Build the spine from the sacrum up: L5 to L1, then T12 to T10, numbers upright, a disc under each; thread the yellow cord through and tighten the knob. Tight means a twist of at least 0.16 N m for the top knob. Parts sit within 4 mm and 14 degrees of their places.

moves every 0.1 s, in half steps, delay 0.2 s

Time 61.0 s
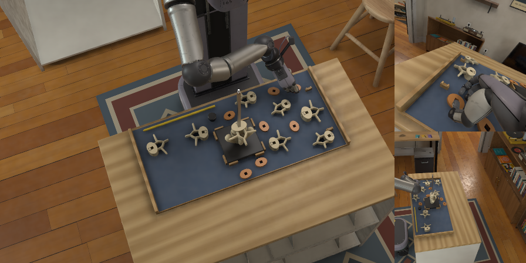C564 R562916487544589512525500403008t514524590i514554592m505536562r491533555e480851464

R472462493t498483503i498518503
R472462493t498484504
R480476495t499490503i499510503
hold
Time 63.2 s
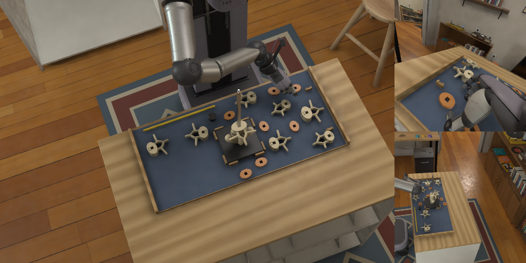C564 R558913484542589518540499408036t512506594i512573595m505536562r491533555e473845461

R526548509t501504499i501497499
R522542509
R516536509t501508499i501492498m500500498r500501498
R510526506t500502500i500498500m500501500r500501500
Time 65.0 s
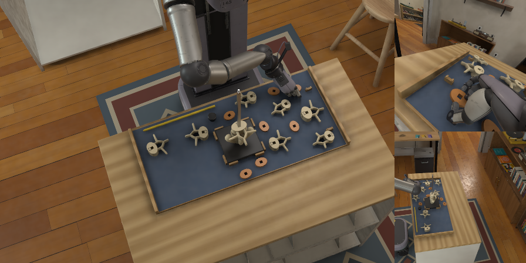C564 R563922486541589518540500408015t514521591i514561591m505537562r491534555e478851464

R502500502t501514495i503484493
R500490498t501513496i501486495m500500497r500500498
R494468490500498500500t502510497i498489497m500500497r500500498
R485442479r500500498
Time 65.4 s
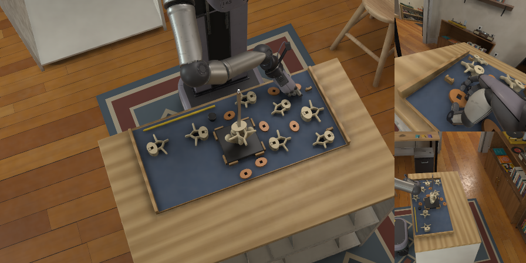C564 R563922486541589518540501408015t513520590i518558591m505537560r491534553e478851464

R469408469t502510496i501490496m500500497r500500498e451426474
R457380459500498500500e427406474
R448364448i501491496m500500498r500501498
R444358442500496500500t501511495i502489495m500500498r500501498
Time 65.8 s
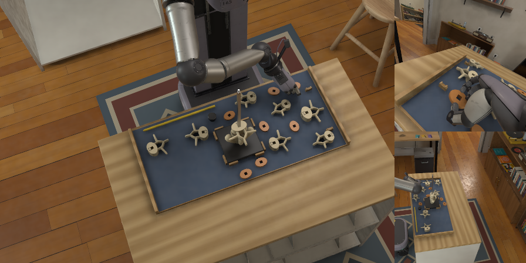C564 R561913483541589519540501409015t514520591i514558592m505537556r491534551e475844461

R440358438t501513495i502488495r500501498
R440358436500496500500t501515494i502486494m500501498r500501498e385380520
R438358436498496500500t502516493i503485492e383390536
R436354436t502518492i503483491e384398552
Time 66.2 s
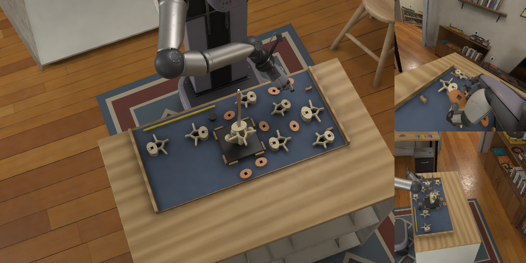C564 R552890474541589519542501409015t514520591i514558592m505537554r491535549e460826458

R436352436500496500500t502519492e388410562
R438350434500496500500e398430567
R444350434t501518492e414442565
R450348432500496498500e434456558
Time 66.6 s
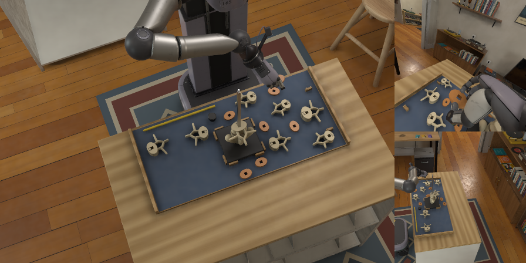C564 R542867463540590519543500410015t515520591i514558592m505538553r491536547e442809465

R462342435500496498500t501514494i503487494r500501499e459462545
R468346435500496500500t500509496i501492496
R448376426500496500500t500508497i501493497
R423418417
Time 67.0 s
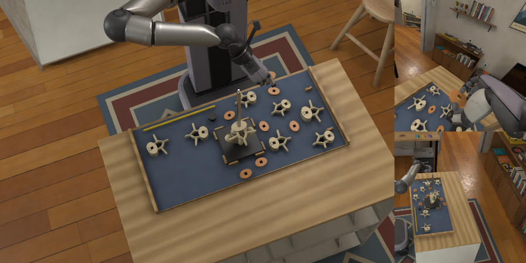C564 R533842452541589520544499410015t515520591i514558592m505538553r491536547e430801475

R397466419
R388500426
R402520443
R423526459t501510496i502490496
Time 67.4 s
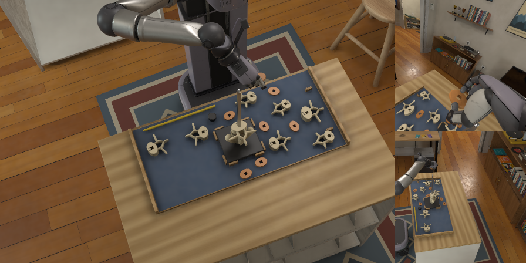C564 R523826439540589520546499411015t515520591i514558591m505538553r491537547e425801479

R453526478t500512495i502488495
R476520493t500511495i502489495
R492514502t500508497i501492497
hold
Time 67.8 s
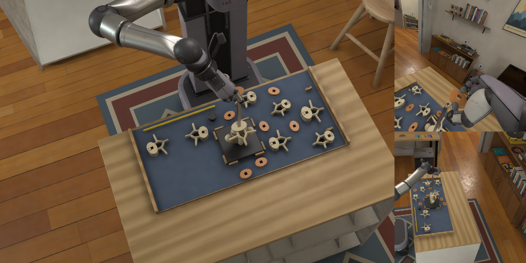C564 R509829432541589520546499411015t515520591i514558591m505538553r491537546e418808483

hold
hold
hold
hold
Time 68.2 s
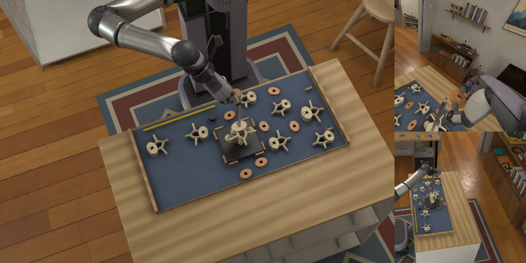C564 R507831432540589520546499411016t515520591i514558592m505538553r491537546e417809483

hold
R502498502
R502496502
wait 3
R502500502
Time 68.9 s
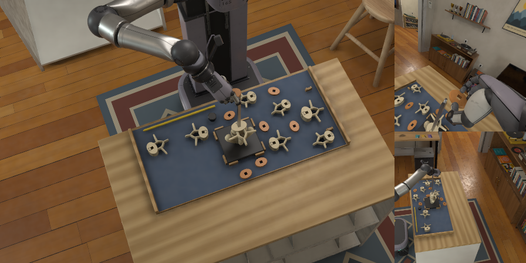C564 R507830432540589520546499411016t515520591i514558592m505538553r491537546e417808483

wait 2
R504502502
R508502506498502502500
R510502510
R512502514496504504500
R512502514494504504500
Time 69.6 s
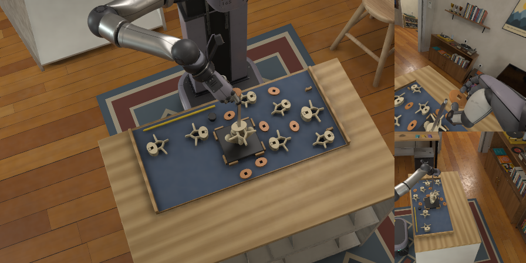C564 R508830432540590520546499411016t515520591i514558592m505538553r491537546e417808483

R512502514494504504500
R512502514494504504500
R512502514494504504500
R512502514494506504500
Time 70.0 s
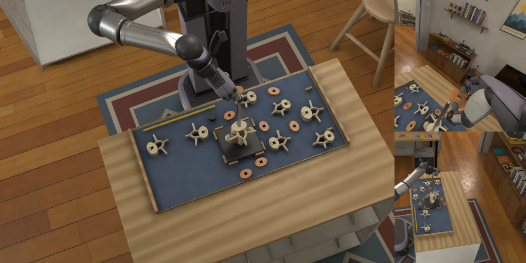C564 R509830434539591516544498410016t515520591i514558592m505538553r491537546e417808483

R512504514
R508508510
R506512504
R502516502
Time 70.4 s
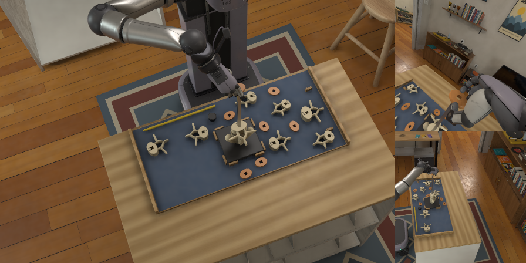C564 R511830436538592513541496409016t515520591i514558592m505538553r491537546e417807483

R502518500
R502516500
R502512500
R502508502498500500500
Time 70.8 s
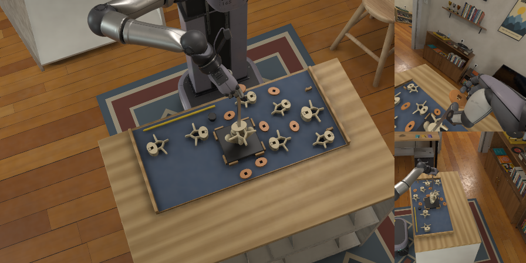C564 R511833436537592513541496409016t515520591i514558592m505538553r491537547e417807483

R502504502
hold
hold
R502510502
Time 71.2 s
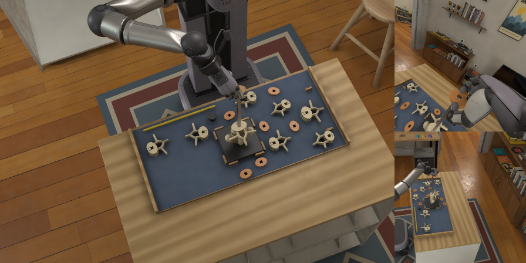C564 R511834436538592512541495409016t515520591i514558592m505538553r491537546e417808483

R504522502
R504536502
R502548502
R502568504
R502588502
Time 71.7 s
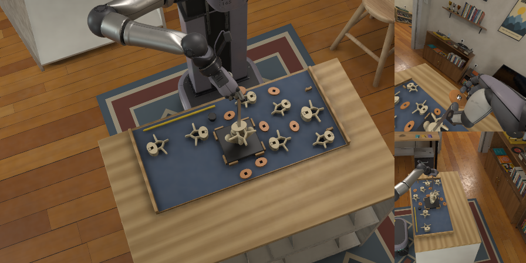C564 R511836436538592512541495409016t515520591i514558592m505538553r491537546e417808483

R504612502
R506634502
R506648502
R506656502
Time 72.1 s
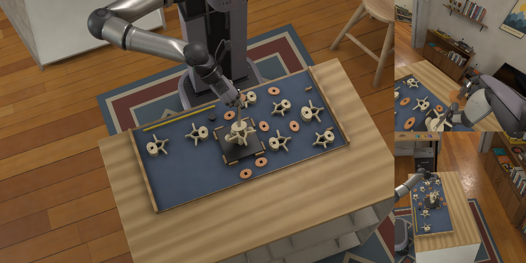C564 R511848436538592512541495409016t515520591i514558592m505538553r491537546e416812483

R506656502e515544476
R506648504
R504618504t500510496i502490496
R504584504t500509497i502491497
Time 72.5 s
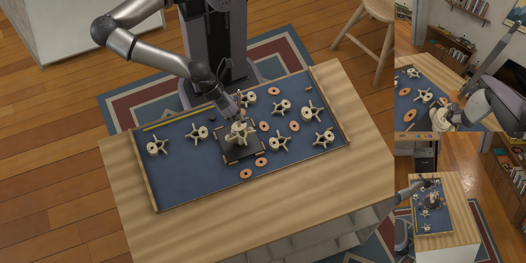C564 R511872436538592512541495409016t514520591i514558591m505538553r491537546e418817480

R502552504t500511496i502489495
R502530504t501513495i502487494
R504518502t501515494i502485493
R502512502t502517493i503483492
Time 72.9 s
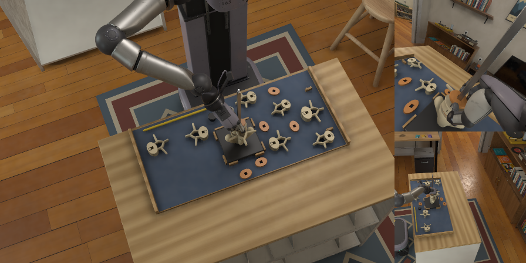C564 R511887436538592512541495409016t514520591i515558592m505538553r491537546e420823477

Rt502519492i504482490
Rt502520491i504481489
hold
Ri499481489
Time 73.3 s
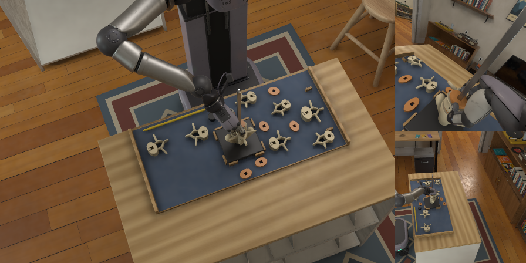C564 R511890436538592512541495409015t514520591i515558592m505538553r491537546e420823477

Rt503517493i501483491
Rt503514494i501486493
R504500502t502511496i500488495
R502500502t500504499i502496499
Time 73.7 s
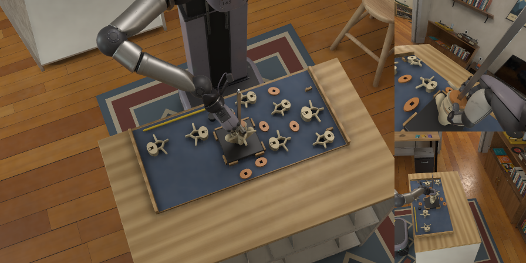C564 R511890436538592512541495409015t513520591i516558592m505538553r491537546e420823477

Rt498499500i502501500
R502500502t499498500i502502500
Rt499496500i501504500
Rt500495501i501504500
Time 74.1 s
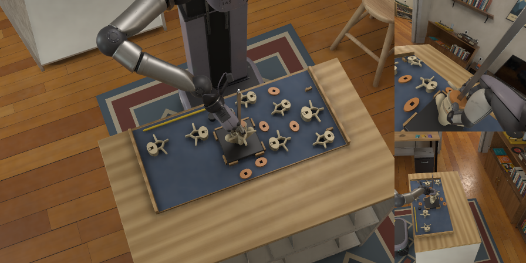C564 R511890436538592512541495409016t513520591i515559592m505538553r491537546e420823477

Rt500495500i499505500m500499504r500499504
Ri498504500m500500505
Rm500500505r500497506
Ri498501500m500500505r500498505
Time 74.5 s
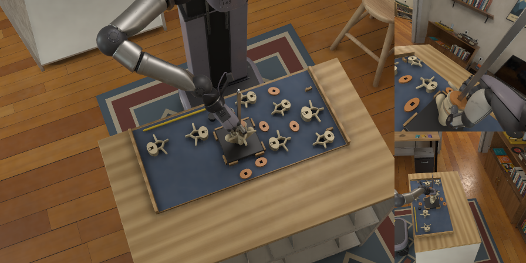C564 R512889436538592512541495409023t513515591i516563592m505537553r491537547e420823477

R500500500m500500504
R494490500m500499504r500500503
R482476497
R458458499
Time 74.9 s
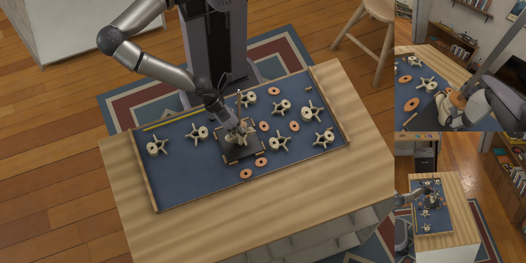C564 R511889436538592512541495409026t513513591i514566592m505537560r491534554e420823477

R430446504502502500500
R397446515
R381456532502504498500
R408476557502504498500
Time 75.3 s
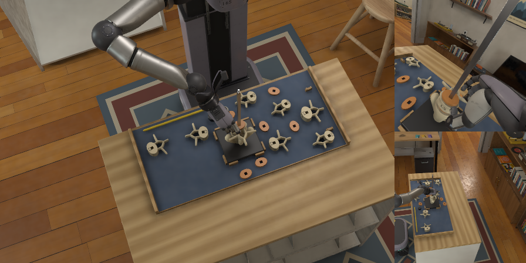C564 R506884436537592512541495409025t513513591i513566592m505536562r491534555e415821482

R457494577504504498500
R534508573504504498500
R596512559504504498500
R639520545504504498500e570450374
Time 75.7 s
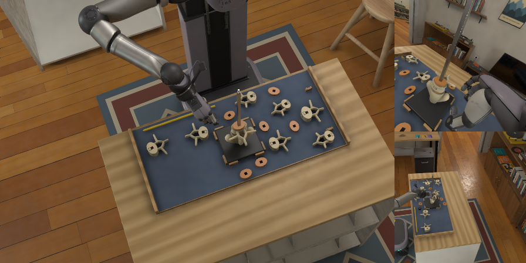C564 R490878443539591512538496408025t513513591i513566592m505536562r491534555e403828501

R657526539504504498500e603452349
R661540535504506498500e631474346
R661550533504506496500
R659560531504506494500
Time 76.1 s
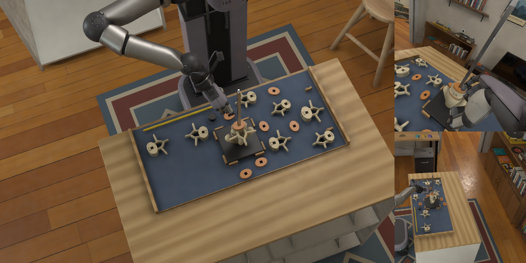C564 R507881451539591513536498407025t513513591i513566592m505536562r491534555e411822487

R657566527502506494500
R655572525502506494500
R651574521502506496500e662562447
R640572517e647566469
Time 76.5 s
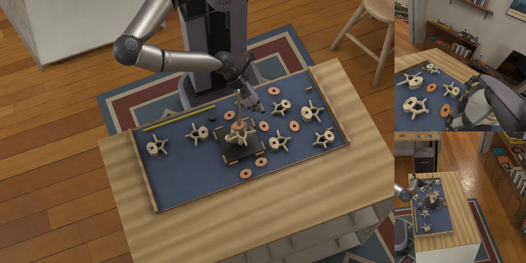C564 R532889455541590514534499406025t513513591i513566592m505536562r491534555e436823466

R624568512502504498500
R600560509
R578554505500504498500
R550546504
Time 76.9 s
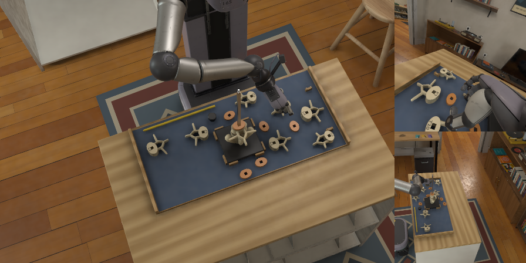C564 R555900458542590514531500405025t513513591i513566592m505536562r491534555e461833459

R528534503
R512522502
hold
hold
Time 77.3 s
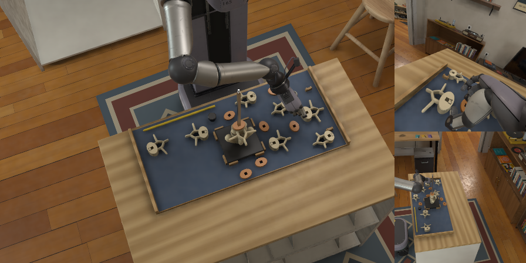C564 R565906459543589514530500405025t513513591i513566592m505536562r491534555e471838459

hold
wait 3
R500510500
R500512500
hold
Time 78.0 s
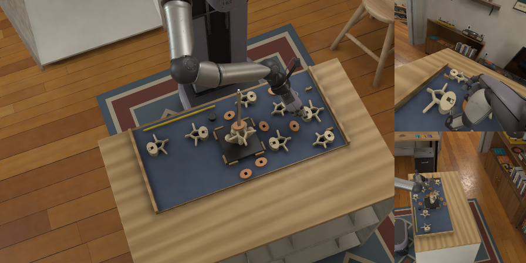C564 R565907459543589513530500405025t513513591i513566592m505536562r491534555e472839459

R500510502
hold
hold
R508522500500498500500t500493503i499508504
R516538499t500492505i499509505
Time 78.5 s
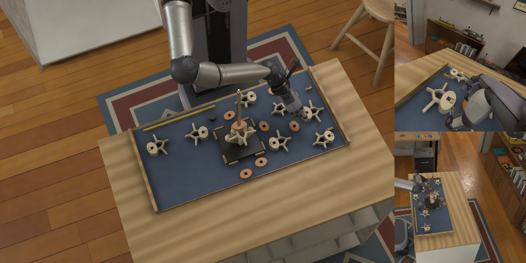C564 R565908459543589513530500405025t513513591i513566592m505536562r491534555e472840460

R522552499
R522554503
R518548503t500498501
R516538505e514528510
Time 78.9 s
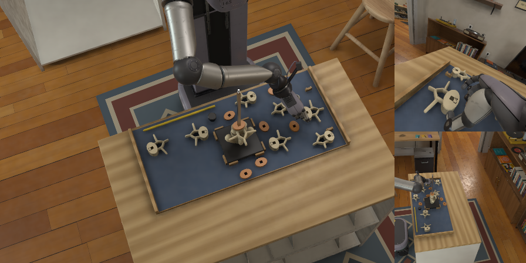C564 R567913459543589514531500405037t513506595i512574597m505536562r491534555e474842460

R512528502
hold
hold
R502508500
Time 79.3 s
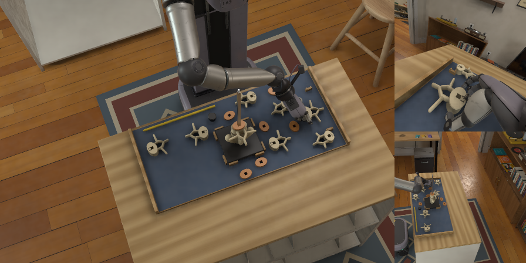C564 R570918459543589514531500405039t513504596i512574597m505536562r491534555e477846462

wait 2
Rt501508495i501492495
Rt500506499i500497500
R500508502t500512499i501488499m500500499r500500498
Rt501519497i503481495m500500497
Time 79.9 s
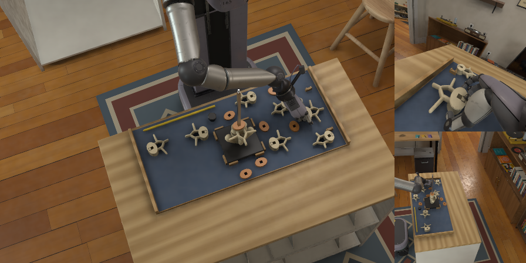C564 R570918459543589514531500405033t513508594i513570595m505536562r491534555e477847462

Rt502526492i504474488r500500497
Ri504476489m500500497
Rm500500497r500500498
Ri504478491r500500498
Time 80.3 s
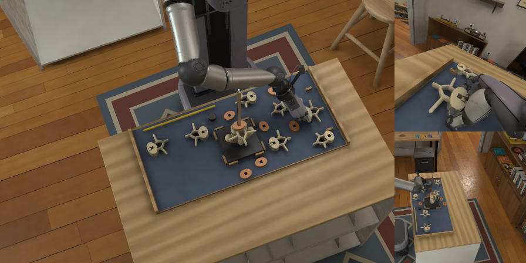C564 R570918459543589514531500405027t513512594i513566594m505536559r491534553e477847462

Rt502524493i503477491m500500497r500500498
R502504500r500500498
R502500500
R502494500m500500498r500501498
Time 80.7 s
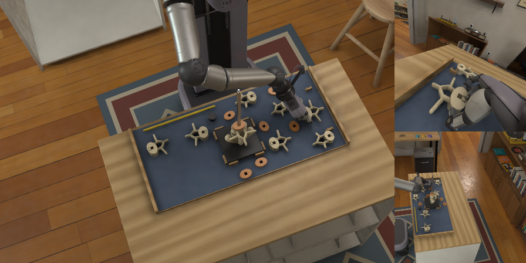C564 R570918459543589514531500405027t513512593i514566595m505536556r491534551e477847462

R500478496
R494454490
R487424478500504500500t504524493m500501499r500501498
R477400467500512500500
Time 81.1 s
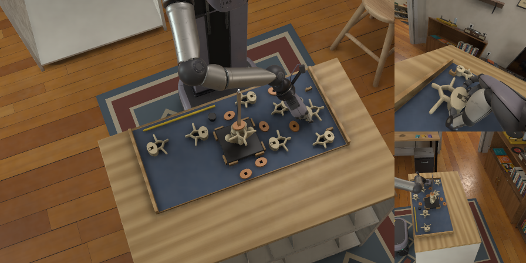C564 R570915458543589514531500405027t512512593i514566595m505536554r491535549e477845462

R469380455500522500500e460426485
R464368449500534500500
R458362445500542500500
R452360442500550500500
